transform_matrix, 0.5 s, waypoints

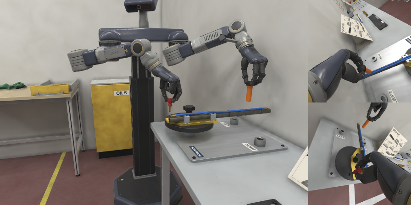R 546 7 154, 0 0 -100, 48 88 0, 13, tips 14 33 124, 25 58 126, 6 62 125, -10 43 56, -22 42 51. L 629 315 223, 0 0 -100, -100 -10 0, 24, tips 15 -27 124, 24 -66 125, 6 -66 125, -10 -43 56, -22 -42 51. Base. Camera 1326 -241 345, -94 22 -24, 23 97 -1
right matrix: -0.877 0.480 -0.001 0.546 0.480 0.877 0.002 0.007 0.002 0.002 -1.000 0.154; gripper: 0.013; thumb: 0.014 0.033 0.124; index: 0.025 0.058 0.126; middle: 0.006 0.062 0.125; ring: -0.010 0.043 0.056; little: -0.022 0.042 0.051
left matrix: 0.100 -0.995 -0.001 0.629 -0.995 -0.100 0.001 0.315 -0.001 0.001 -1.000 0.223; gripper: 0.024; thumb: 0.015 -0.027 0.124; index: 0.024 -0.066 0.125; middle: 0.006 -0.066 0.125; ring: -0.010 -0.043 0.056; little: -0.022 -0.042 0.051
base: 0.000 0.000 0.000

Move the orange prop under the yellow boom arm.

right matrix: -0.877 0.480 -0.001 0.546 0.480 0.877 0.002 0.008 0.002 0.001 -1.000 0.154; gripper: 0.001; thumb: 0.017 0.053 0.117; index: 0.022 0.048 0.122; middle: 0.006 0.052 0.121; ring: -0.010 0.043 0.055; little: -0.021 0.041 0.052
left matrix: 0.087 -0.996 0.001 0.697 -0.996 -0.087 0.001 0.299 -0.001 -0.001 -1.000 0.203; gripper: 0.009; thumb: 0.018 -0.053 0.115; index: 0.022 -0.051 0.121; middle: 0.005 -0.053 0.120
